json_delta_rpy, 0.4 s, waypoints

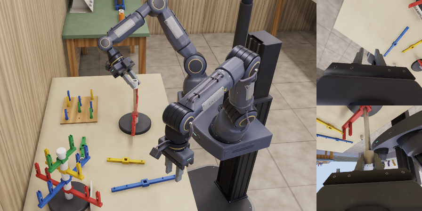R 392 -147 239, -42 65 -63, -84 -55 0, 27. L 468 438 271, 0 0 -100, 31 -95 0, 34. Base. Camera 818 1098 1071, -32 -74 -59, -92 38 3

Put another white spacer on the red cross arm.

{"right": {"position": {"x": 0.9, "y": -1.7, "z": -95.1}, "grip": 0.00}, "left": {"position": {"x": 0.0, "y": 0.1, "z": 0.0}}}
